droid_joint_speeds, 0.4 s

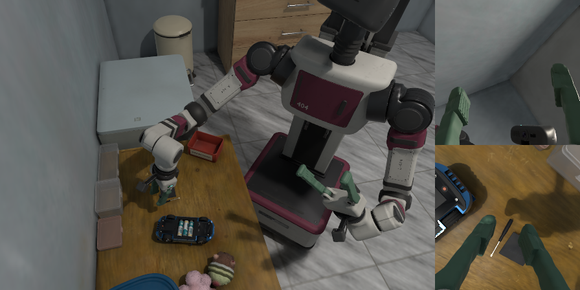R joints 31 35 86 -155 104 26, 508 -326 81, 22 -16 -96, -39 -92 6, 30. L joints 8 20 126 145 -40 38, 390 87 383, 18 -66 73, 22 75 62, 100. Torso joints 357. Camera 827 75 909, -56 -33 -76, -53 84 3

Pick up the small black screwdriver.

[-0.17, -0.02, -0.03, -0.09, -0.24, 0.52, 0.70, 0.00, 0.00, 0.00, 0.00, 0.00, 0.00, 0.00, 0.000]
